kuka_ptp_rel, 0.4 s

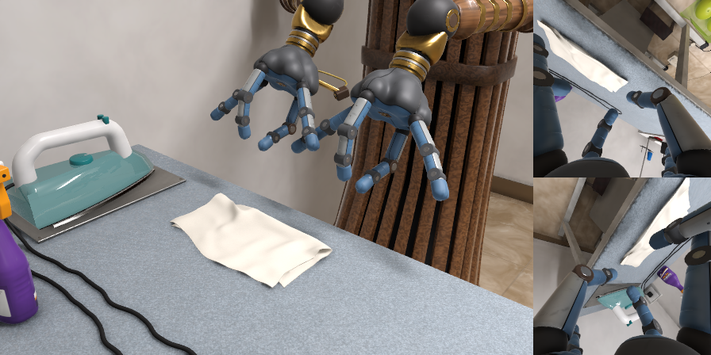R joints -69 -17 21 109 -26 -69 64, 516 -33 108, 64 -2 -77, 76 -17 63, 30, tips 0 -25 179, 144 0 160, 0 25 179, -146 0 157. L joints -18 -23 8 115 -4 -52 3, 540 203 108, 64 -3 -77, -75 17 -64, 30, tips 0 25 179, 146 0 158, 0 -25 179, -146 0 157. Torso joints 624. Camera 1199 621 474, -66 -61 -43, -67 74 -1

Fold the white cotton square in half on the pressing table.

R: PTP_REL {A1 0.50, A2 1.06, A3 2.48, A4 4.58, A5 5.52, A6 -6.48, A7 -5.78}
R: GRIP(30.5)
L: PTP_REL {A1 0.00, A2 1.93, A3 1.28, A4 4.18, A5 1.75, A6 -10.04, A7 -2.19}
L: GRIP(29.9)
